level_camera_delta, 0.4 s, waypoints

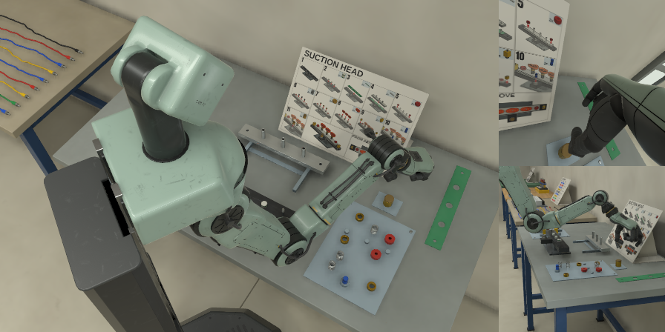R 418 1209 834, 0 99 12, 95 -4 31, 35, tips 21 20 135, 20 96 143, 8 53 90, -13 48 80. Base. Camera 1326, -3 81 59, 100 4 0

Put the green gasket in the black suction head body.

R559517485506535501492t502506493i501495492m500500499r500500500 B500500500
